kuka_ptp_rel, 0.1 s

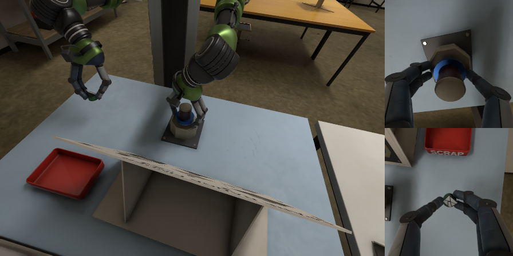R joints 27 -12 108 44 -86 69, 451 -311 942, 38 -9 -92, -24 -97 0, 17, tips 0 -18 145, 12 16 146, -12 16 146. L joints -23 25 58 37 -95 72, 523 -33 894, 0 2 -100, -64 -77 -1, 64, tips 0 41 146, 12 -40 147, -12 -40 146. Torso joints 782. Base. Camera 937 -124 1316, -64 18 -75, 18 98 9

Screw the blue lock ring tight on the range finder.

R: GRIP(1.9)
L: PTP_REL {A1 -0.35, A2 -2.65, A3 3.85, A4 -0.88, A5 6.91, A6 10.21}
L: GRIP(63.9)
